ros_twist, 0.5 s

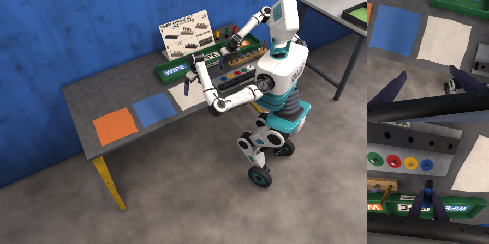R 462 32 952, 43 -1 -90, 35 92 16, 24. L 414 410 1019, 21 0 -98, 0 -100 0, 128. Base. Camera -493 1416 2264, 47 -46 -76, -76 -64 -8

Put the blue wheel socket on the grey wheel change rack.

right_twist: {linear: {x: -0.027, y: 0.011, z: -0.012}, angular: {x: -0.13, y: -0.42, z: 0.47}}
right_gripper: {position: 0.000}
left_twist: {linear: {x: 0.000, y: 0.000, z: 0.000}, angular: {x: 0.00, y: 0.00, z: 0.00}}
left_gripper: {position: 0.128}
cmd_vel: {linear: {x: 0.000, y: 0.000}, angular: {z: 0.000}}
